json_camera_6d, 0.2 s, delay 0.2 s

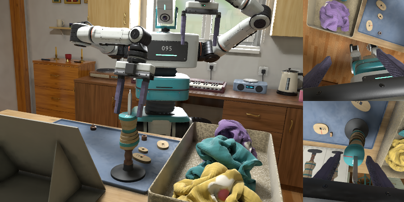R -78 37 959, -16 99 -4, 93 13 -35, 72. L 204 -251 1229, -4 97 25, -100 -2 -8, 128. Base. Camera 514, 4 -97 -25
{"right": {"position": [-0.078, 0.037, 0.959], "rotation": [0.339, 0.092, 0.936, 0.928, 0.132, -0.349], "gripper": 0.072}, "left": {"position": [0.204, -0.251, 1.229], "rotation": [0.074, 0.256, -0.964, -0.996, -0.023, -0.083], "gripper": 0.128}, "base": [0.000, 0.000, 0.000]}

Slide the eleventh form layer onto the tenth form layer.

{"right": {"position": [-0.063, 0.017, 0.992], "rotation": [0.339, 0.092, 0.936, 0.928, 0.134, -0.349], "gripper": 0.072}, "left": {"position": [0.204, -0.251, 1.229], "rotation": [0.074, 0.256, -0.964, -0.996, -0.023, -0.083], "gripper": 0.128}, "base": [0.000, 0.000, 0.000]}
